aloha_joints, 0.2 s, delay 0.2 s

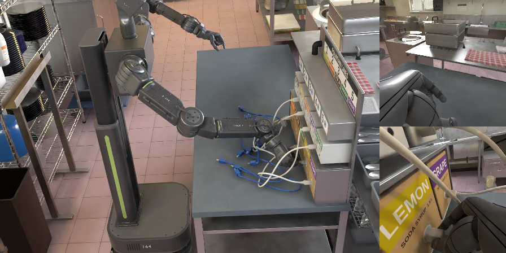R joints 54 33 -61 51 7 -56 148, 720 -404 52, 76 5 -65, -2 -99 -10, 4, tips 12 28 105, 13 51 107, 6 37 53, -9 37 47, -18 36 43. L joints 36 107 -53 135 37 -33 123, 446 355 228, 42 -50 -76, -77 -64 0, 17, tips 13 -19 104, 13 -60 105, 5 -37 62, -8 -34 56, -18 -33 50. Torso joints 723. Base. Camera 411 -1790 1178, -7 83 -55, 100 2 -9
[0.631, 1.867, -0.922, 2.353, 0.648, -0.571, 2.142, 0.21, 0.013, -0.019, 0.104, 0.013, -0.060, 0.105, 0.005, -0.037, 0.062, -0.008, -0.034, 0.056, -0.018, -0.033, 0.050, 0.946, 0.576, -1.061, 0.891, 0.117, -0.969, 2.589, 0.05, 0.012, 0.028, 0.105, 0.013, 0.051, 0.107, 0.006, 0.037, 0.053, -0.009, 0.037, 0.047, -0.018, 0.036, 0.043, 0.723, 0.000, 0.000, 0.000]

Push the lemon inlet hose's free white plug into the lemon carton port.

[0.631, 1.868, -0.923, 2.354, 0.647, -0.570, 2.143, 0.21, 0.013, -0.019, 0.104, 0.013, -0.059, 0.105, 0.005, -0.037, 0.062, -0.008, -0.034, 0.056, -0.018, -0.033, 0.051, 0.939, 0.578, -1.061, 0.899, 0.114, -0.970, 2.594, 0.11, 0.013, 0.022, 0.104, 0.013, 0.057, 0.105, 0.005, 0.036, 0.060, -0.009, 0.035, 0.054, -0.018, 0.033, 0.048, 0.723, 0.000, 0.000, 0.000]
